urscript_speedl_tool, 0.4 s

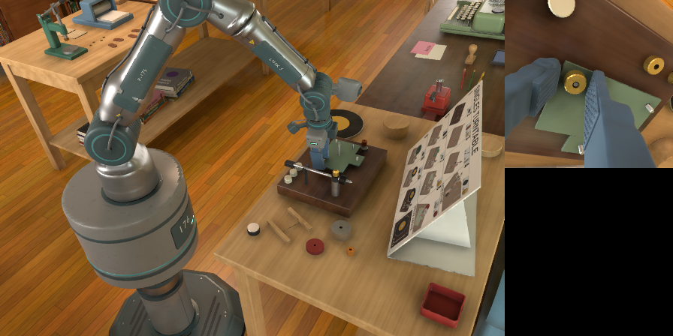R 119 805 1008, 9 97 22, 35 -23 91, 29. Base. Camera 876, -7 63 77, 99 10 0

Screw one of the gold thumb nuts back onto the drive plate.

speedl(in_tool([0.026, -0.012, -0.003, 0.01, 0.54, -2.17]), a=5)
rq_move(174)
set_base([0.000, 0.000, 0.000])
